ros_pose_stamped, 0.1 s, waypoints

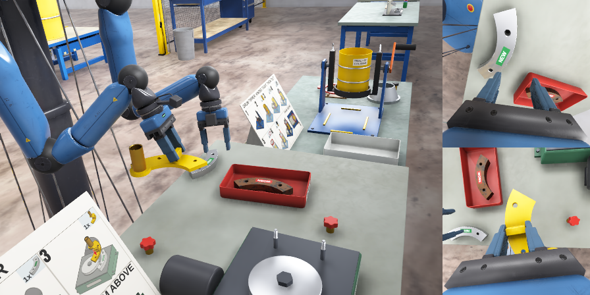R 422 22 173, 39 12 -91, 30 -95 0, 38. L 407 238 85, 20 -19 -96, 89 45 10, 62. Base. Camera 1049 -677 657, -50 73 -46, 84 53 -7
right_pose: {position: {x: 0.4219, y: 0.0219, z: 0.1734}, orientation: {x: -0.967, y: -0.148, z: -0.204, w: 0.031}}
right_gripper: {position: 0.0377}
left_pose: {position: {x: 0.4068, y: 0.2378, z: 0.0854}, orientation: {x: 0.523, y: 0.841, z: -0.028, w: 0.137}}
left_gripper: {position: 0.0623}
base: {forward: 0.0000, left: 0.0000, turn_left: 0.000}

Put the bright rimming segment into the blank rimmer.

right_pose: {position: {x: 0.4217, y: 0.0217, z: 0.1747}, orientation: {x: -0.968, y: -0.141, z: -0.206, w: 0.029}}
right_gripper: {position: 0.0000}
left_pose: {position: {x: 0.3658, y: 0.2461, z: 0.0772}, orientation: {x: 0.646, y: 0.748, z: -0.042, w: 0.145}}
base: {forward: 0.0004, left: -0.0002, turn_left: 0.000}
